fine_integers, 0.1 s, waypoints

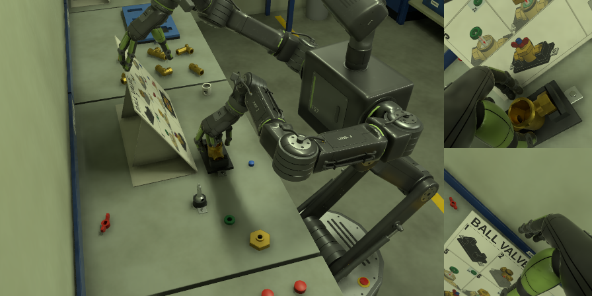R 560 -188 334, 0 0 -100, 100 0 0, 96, tips 15 -12 123, 21 106 124, 4 106 125, -13 107 122, -28 104 102. L 412 -106 55, 0 0 -100, -98 18 0, 59, tips 15 -9 124, 24 -84 126, 6 -84 125, -10 -40 62, -22 -40 56. Base. Camera 823 824 928, -32 -68 -66, -90 43 -1
55972,-18751,33354,-22199,-22201,3,9600,1493,-1193,12310,2112,10563,12425,394,10616,12531,-1256,10666,12163,-2816,10434,10224,41168,-10640,5456,20140,-24102,-12,5933,1456,-945,12432,2376,-8403,12583,644,-8352,12549,-999,-4024,6194,-2163,-3965,5620,0,0,0

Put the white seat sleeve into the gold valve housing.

55992,-18712,33373,-22202,-22215,1,9600,1493,-1193,12310,2112,10562,12425,393,10616,12531,-1256,10666,12164,-2816,10434,10224,41182,-10582,5640,20050,-24181,29,5949,1466,-959,12434,2373,-8414,12580,619,-8391,12552,-995,-4005,6394,-2118,-3921,5909,1,0,0
